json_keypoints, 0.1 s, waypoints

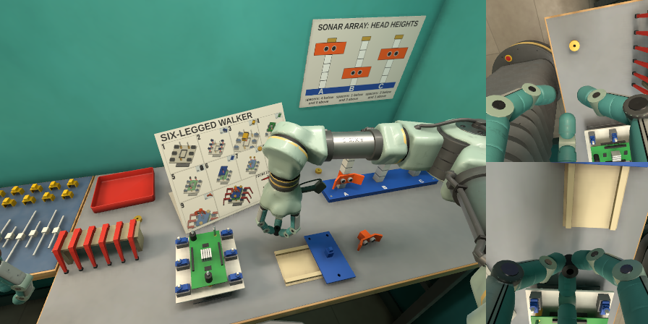R 439 -183 121, 0 0 -100, -88 47 0, 9, tips 0 -10 146, 12 7 146, -12 7 145. L 344 293 224, 0 0 -100, 94 33 0, 26, tips 0 20 146, 18 -11 147, -18 -10 147. Base. Head -13 38. Camera 110 -19 605, 76 -18 -62, -23 -97 0
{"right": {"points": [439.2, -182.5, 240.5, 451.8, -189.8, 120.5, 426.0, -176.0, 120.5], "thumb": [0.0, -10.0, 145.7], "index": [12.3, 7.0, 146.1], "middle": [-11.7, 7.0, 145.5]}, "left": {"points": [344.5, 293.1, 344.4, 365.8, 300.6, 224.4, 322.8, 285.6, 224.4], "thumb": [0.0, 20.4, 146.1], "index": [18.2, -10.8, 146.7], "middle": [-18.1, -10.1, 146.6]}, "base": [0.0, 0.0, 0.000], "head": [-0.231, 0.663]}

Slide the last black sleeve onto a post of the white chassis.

{"right": {"points": [471.6, -88.2, 260.5, 481.1, -90.7, 140.5, 462.0, -84.9, 140.5], "thumb": [0.0, 1.9, 139.0], "index": [-4.2, -2.5, 135.8], "middle": [4.1, -0.5, 136.4]}, "left": {"points": [344.3, 292.8, 344.4, 365.4, 300.4, 224.4, 323.3, 285.8, 224.4], "thumb": [0.0, 20.1, 146.1], "index": [17.7, -10.5, 146.7], "middle": [-17.4, -9.6, 146.6]}, "base": [0.5, 0.4, -0.001], "head": [-0.248, 0.663]}
